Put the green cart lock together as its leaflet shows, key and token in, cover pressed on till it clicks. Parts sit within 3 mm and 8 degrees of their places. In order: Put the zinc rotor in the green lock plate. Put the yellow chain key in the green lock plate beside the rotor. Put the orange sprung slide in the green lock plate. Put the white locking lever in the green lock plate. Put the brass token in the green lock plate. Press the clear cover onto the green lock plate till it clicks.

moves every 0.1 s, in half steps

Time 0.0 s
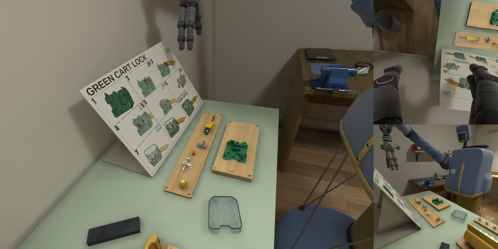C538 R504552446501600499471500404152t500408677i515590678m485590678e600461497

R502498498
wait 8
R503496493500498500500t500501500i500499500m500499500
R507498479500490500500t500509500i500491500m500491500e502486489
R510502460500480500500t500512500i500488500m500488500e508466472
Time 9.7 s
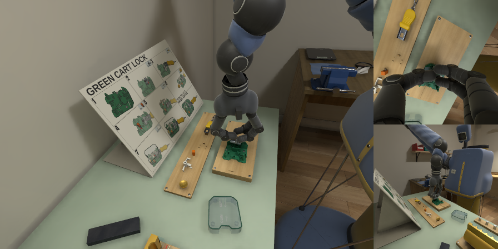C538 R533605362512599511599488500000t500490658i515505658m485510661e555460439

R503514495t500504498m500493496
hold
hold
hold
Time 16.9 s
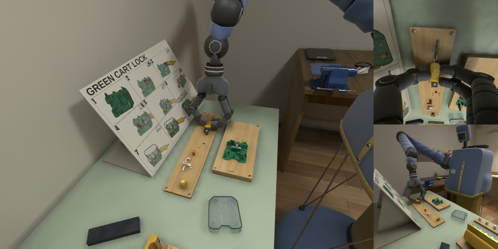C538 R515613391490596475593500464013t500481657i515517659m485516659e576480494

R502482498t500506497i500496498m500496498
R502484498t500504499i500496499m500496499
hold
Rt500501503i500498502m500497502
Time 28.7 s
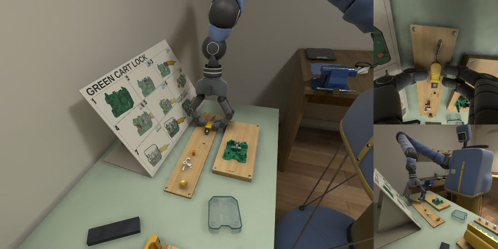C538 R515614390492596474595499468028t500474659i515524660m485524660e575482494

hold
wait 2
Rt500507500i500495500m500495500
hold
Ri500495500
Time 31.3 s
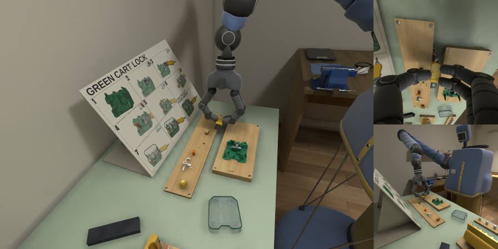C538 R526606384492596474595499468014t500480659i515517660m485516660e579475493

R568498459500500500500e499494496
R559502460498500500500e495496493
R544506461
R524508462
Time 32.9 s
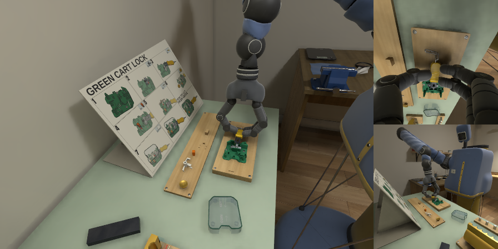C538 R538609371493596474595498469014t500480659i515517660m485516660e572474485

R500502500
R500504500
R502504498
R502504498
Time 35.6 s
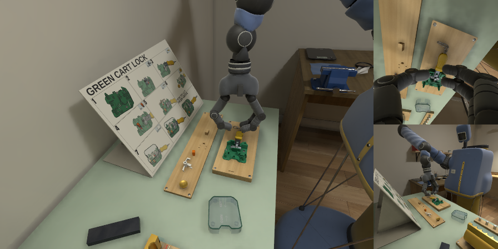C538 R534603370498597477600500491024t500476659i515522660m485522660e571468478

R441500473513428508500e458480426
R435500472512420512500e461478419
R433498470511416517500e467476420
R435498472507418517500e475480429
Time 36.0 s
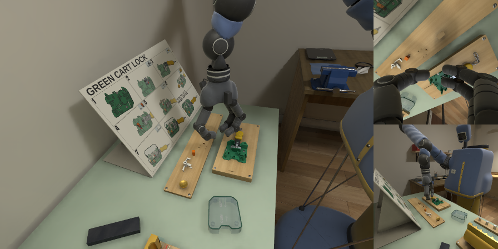C538 R518603364501599486584506554024t500476659i515522660m485522660e563462460

R441502473505424517500e478486441
R448504478502432516500e483492456
R457506483500444514500
R468506487500458510500
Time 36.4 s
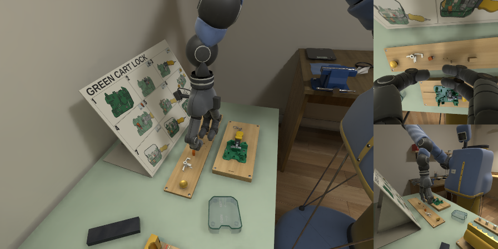C538 R506605359497599488545512588024t500476659i515522660m485522660e559460449

R480506489499472508500
R487506492499484506500
R489506492
R491504493500498500500
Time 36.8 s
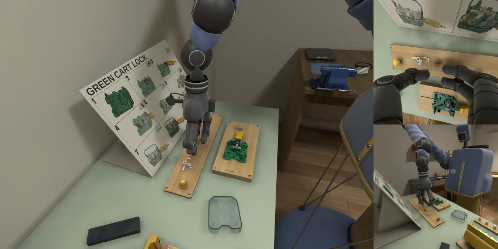C538 R502607357496599486531514594024t500476659i515522660m485522660e557461447

R495500495
hold
R502498498
hold
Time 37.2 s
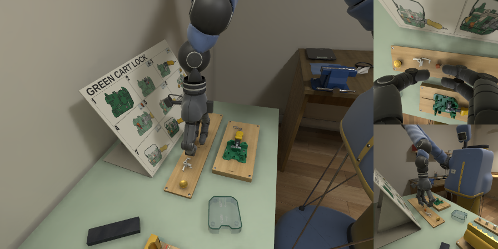C538 R501607357496599487531514594024t500476659i515522660m485522660e557461446

hold
R502510498500502502500t500506500i500495500m500495500
R502520498
R502522500i500495500m500495500
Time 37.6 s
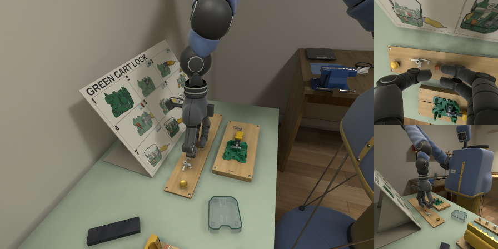C538 R501610357495599487531514594017t500480659i515519660m485519660e556463446

R502520500t500501499i500499499m500499499
R504514497t500502498i500498499m500498499
R502508498t500499500m500499500
R502504498t500501499i500497499m500498499
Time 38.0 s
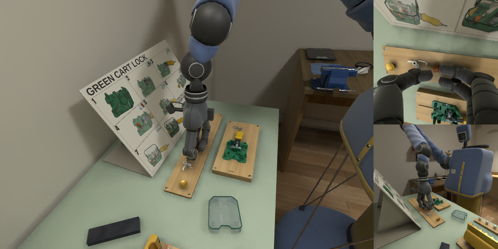C538 R501613357495599487531514594012t500482658i515517659m485517660e554465446

Rt500499501i500501501m500501501e499498494
Rt500502500i500499500m500499500
Rt500499501i500501501m500501501
Rt500500501m500499500
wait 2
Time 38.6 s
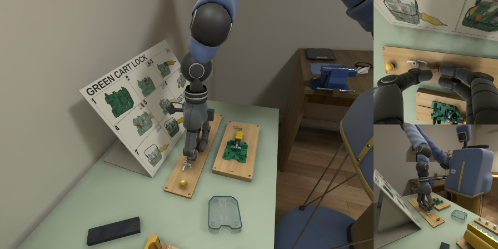C538 R501613357495599487531514594012t500482659i515516660m485516660e554464445

Rt500505500i500495500m500495500
hold
Rt500505500i500495500
Rt500504500i500495500m500495500
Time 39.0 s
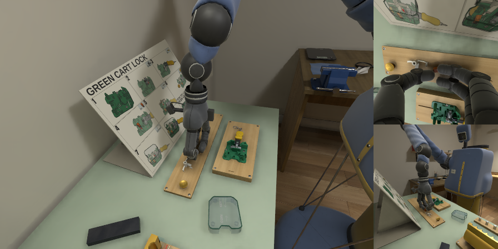C538 R501613357495599487531514594003t500486659i515512660m485512660e554464445

Rt500499500i500499500m500495500
Rm500495500
R502496498t500502498i500497498m500500499
R502490498t500506497i500495498m500499499
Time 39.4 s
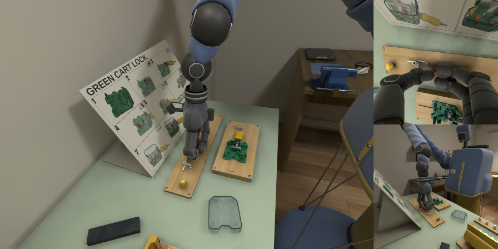C538 R501613357495599487531514594001t500486659i515512661m485508659e554464445

R502484498t500508496i500494497m500498498
R502482498
R500486498i500492496
R500492498i500491495
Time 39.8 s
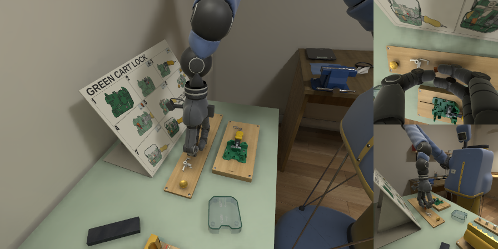C538 R501610357495599487531514594000t500488659i515513662m485506658e556463446

hold
hold
R504488497500502500500t500507496i500490494m500499499
R507480495502506500500t500509495i500488493m500497498
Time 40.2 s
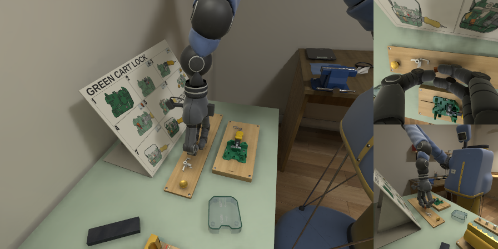C538 R502609357495599487533514593000t500488659i515513662m485505658e556462446

R513476494502518498500i500487493
R519478491501528496500m500497499
R529480489501542492500t500510494i500486492
R540482486498556490500e504502510
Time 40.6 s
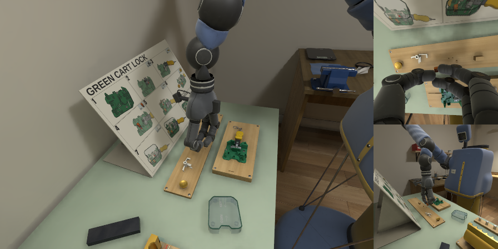C538 R506605356496599488552512585000t500488659i515513662m485503657e558461447

R552488482498566488500e500508514
R563494478498574486500e495516521
R566498480496580486500e494522527
R566500480492580487500e497524535
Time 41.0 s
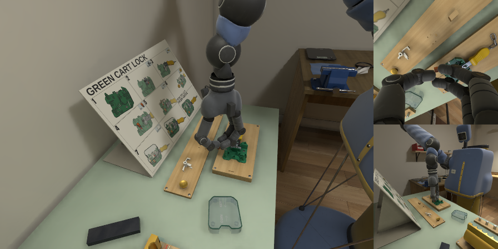C538 R519603352498599488590507543000t500489659i515513662m485503657e558463451

R562500482490574489500e500524536
R556500483491566491500e499524535
R546500485493554491500e498522529
R536500486493542493500e499516522
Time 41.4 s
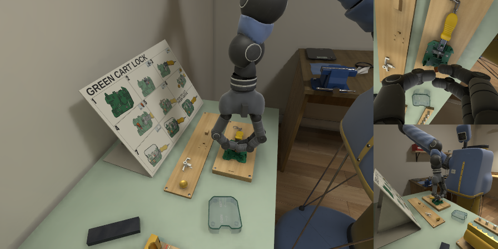C538 R532604349497598482599501490000t500489659i515513662m485503657e558467457

R525506490495530497500
R513512494498516498500
R506516497498506498500
R502514498
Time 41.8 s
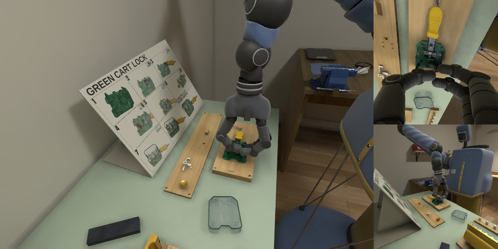C538 R534606348496598480598499478000t500488659i515513662m485503657e557469459

R502508498
hold
hold
hold
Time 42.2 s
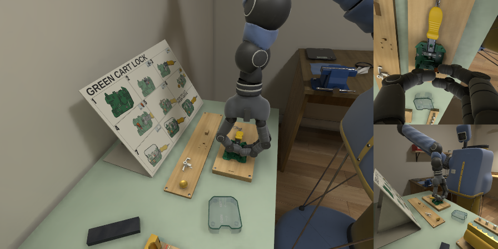C538 R534607348497598480598499478000t500488659i515513662m485503657e556470459

Rt500509495i500485491m500498499
hold
hold
R499502494522500501500e472496440
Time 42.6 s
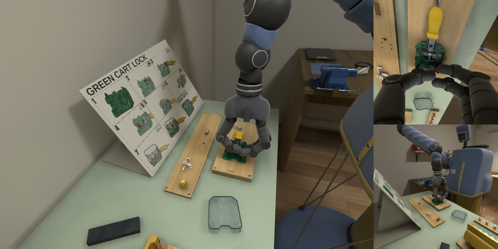C538 R534607349497598482598500478000t500488659i515513661m485502656e556470459

R499504492541502502500e448496387
R500504490533502501500e460502413
R501502496
R505502503
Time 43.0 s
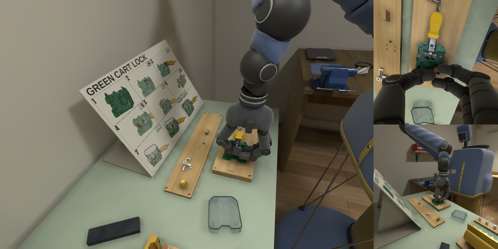C538 R534608348496600500597504478000t500488659i515513661m485502656e549470443

hold
R502502498
R501502496
R502502498
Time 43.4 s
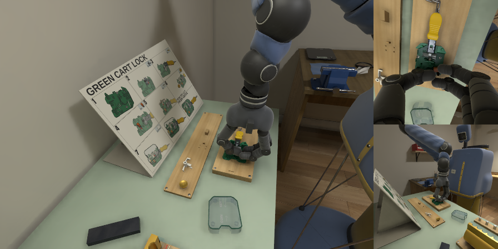C538 R534609348496600500597504478000t500488659i515513661m485502656e549470443

R502500500502500500500
R502500498508500501500
R501502496514500502500
R501502492518500501500
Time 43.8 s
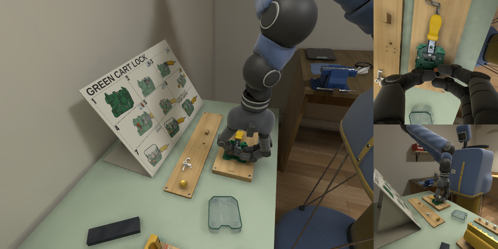C538 R534610348495600507597506478000t500488659i515513661m485502656e548469437

R501502492520500499500
R501502494518500499500
R501502496514500500500
R502500498508500501500
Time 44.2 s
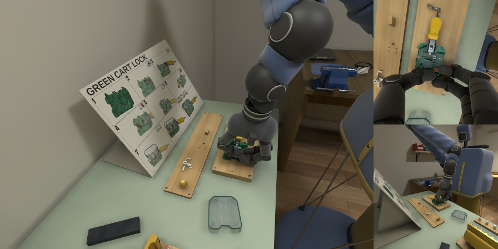C538 R534610348496598518597508479000t500488659i515513661m485502656e546466423

hold
hold
hold
hold
Rt500505498i500492496m500499500
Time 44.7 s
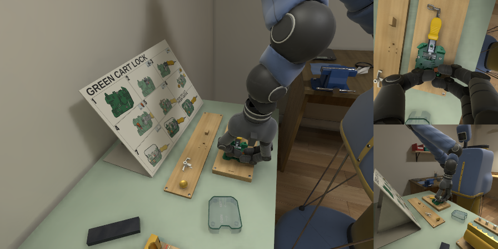C538 R534610348495598520597509479000t500488659i515513661m485502656e546466421

Rt500500499i500499500m500499500
Rt500498500i500502500m500502500
Rt500497500i500503500m500503500
Rt500496500i500505500m500505500
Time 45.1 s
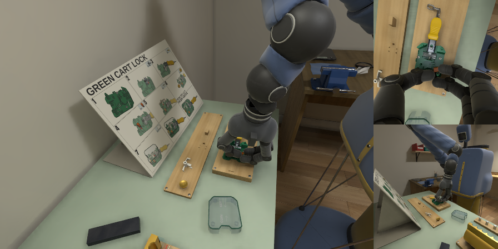C538 R534610348495598520597509479001t500486660i515515661m485504657e546466421

Ri500503499m500508501
Rt500498499i500500499m500509502
Rm500507502
Rm500505502
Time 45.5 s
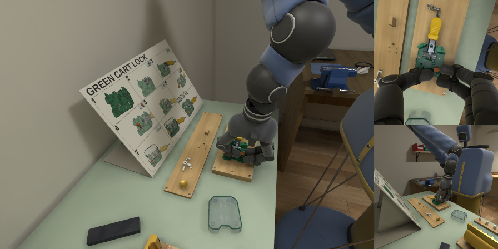C538 R534610348495598520597509479008t500483659i515516661m485513658e546466421

hold
R500494498
R502484498m500501501
R495470497
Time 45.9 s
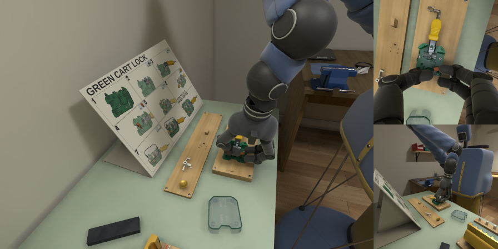C538 R534609348496598519597509479009t500483659i515516660m485514659e547465422

R484460499500500498500
R462464500497502494500e511490519
R431482501494502491500e496510515
R407496502494502489500e483526509
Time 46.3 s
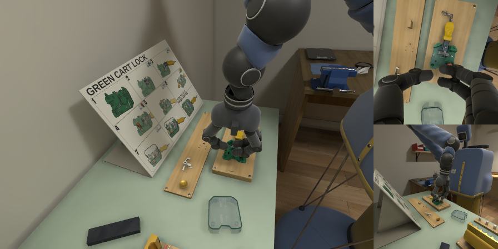C538 R523603348501599517598503478009t500483659i515516660m485515660e549463425

R397502502494502487500e478530501
R403502501494504489500e479528493
R413502502494504491500
R427504501495502493500
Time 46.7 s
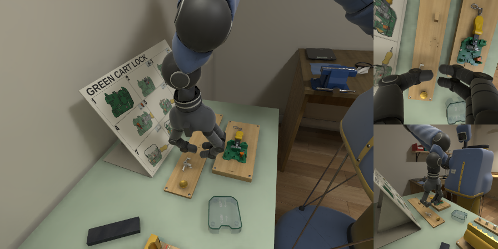C538 R502604349511599512597492476009t500483659i515516660m485515660e544469424

R441510501497500494500
R459512498
R473510498
R488504498
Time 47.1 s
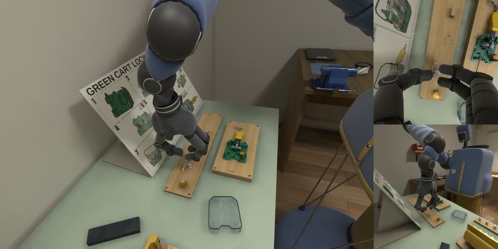C538 R493606349514598511596489476009t500483659i515516660m485515660e541474421

hold
hold
R502498498500502500500
hold
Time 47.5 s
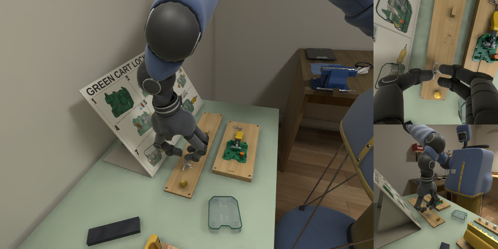C538 R493606349514598511596490475009t500483659i515516660m485515660e541474421

hold
R502510498
R502520500
R502522500
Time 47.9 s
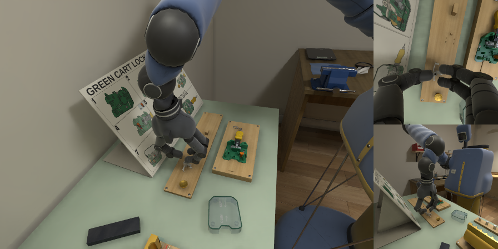C538 R493609349514598511596489475009t500483659i515516660m485515660e540476421

R502518500
R502512498500502500500
R502506498
R502502498
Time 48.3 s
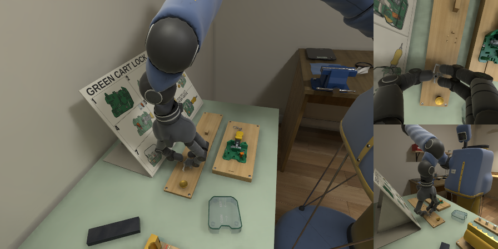C538 R493612349514598511596489474009t500483659i515516660m485515660e538478421

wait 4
Rt500505500i500495500m500495500
hold
Rt500505500i500495500m500495500
Rt500499500i500494500m500499500
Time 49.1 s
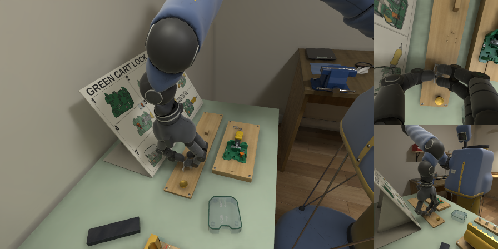C538 R493612349514598511596489474002t500487659i515511660m485512661e538478421

R502496498t500500499i500499499m500498499
R502490498t500503497i500498498m500496497
R502486498t500506496i500498497m500495497e505490495
R502482498
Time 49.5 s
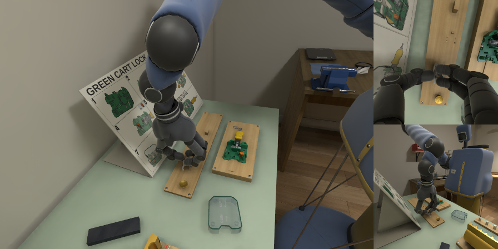C538 R493611349514598511596489474001t500487658i515508659m485512661e539476421

R502484498t500506497i500498499m500494497
Rt500505498m500493496
Ri500499500m500492496
Ri500499500m500491495
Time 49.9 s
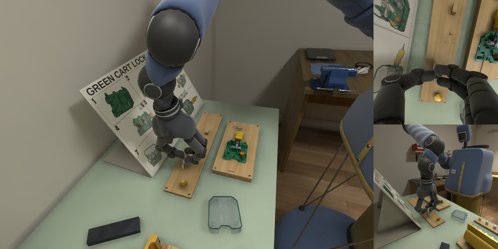C538 R493609349514598511596489474000t500488658i515507658m485513662e540475421

hold
R506490499
R510478500500498500500
R525468502500496498500
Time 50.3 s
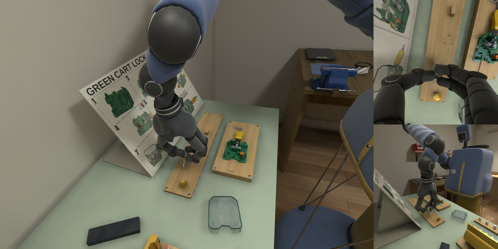C538 R494607349514598511596489475000t500488658i515506658m485513662e541474422

R548466507499496496500
R569472511497496496500
R581486514497494496500
R581496514497494494500e516492540
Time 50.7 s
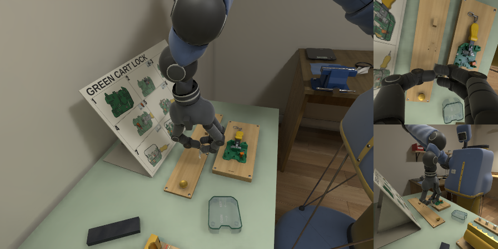C538 R508602352515598510597487479000t500488658i515506658m485513662e545470430

R575500513499494494500
R564498508499494494500
R556498505499496494500
R543504505499498496500
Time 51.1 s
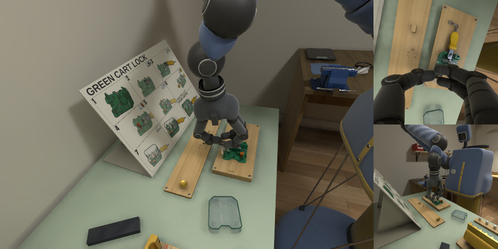C538 R522602355518598510597484483000t500488658i515506658m485513662e548468437

R529514504500498498500i500499500m500490494
R516516501
R508514499500500498500
R502508498
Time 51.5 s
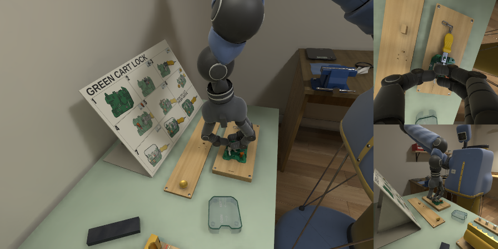C538 R526605356519598509597483484000t500488658i515505658m485513661e547470439

hold
hold
hold
hold
hold
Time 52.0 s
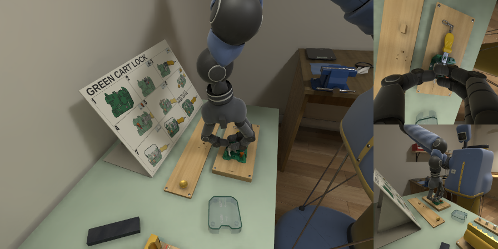C538 R526606356519598509597483484000t500488658i515505658m485513661e547471439

R500502498499500496500
R498504498499502492500
R498504500
R500504500
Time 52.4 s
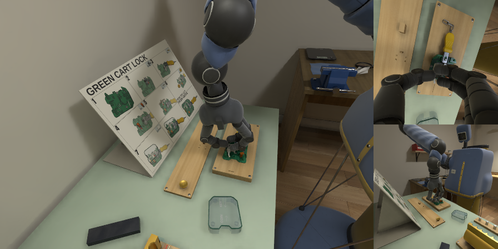C538 R526607356523597508596479483000t500488658i515505658m485513661e546472439

R502506498
R502506498
R502506498t500504499m500489494
R502506498
